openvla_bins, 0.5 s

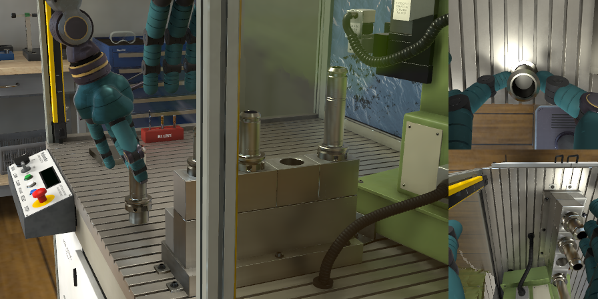R -44 -91 981, -1 96 28, -39 -26 88, 202, tips 0 -119 232, 37 116 235, 0 116 235, -37 116 235. L -204 42 1458, 33 85 41, 39 27 -88, 33, tips 0 33 231, 37 -124 232, 0 -28 233, -37 -124 232. Camera 602, 1 -96 -28

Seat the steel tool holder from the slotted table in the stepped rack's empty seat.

128 128 128 128 128 128 255 128 128 128 128 128 128 128 128 128 128 128 128 129 121 125 128 128 128 23 128 128 128 128 128 128 128 128 128 128 128 128
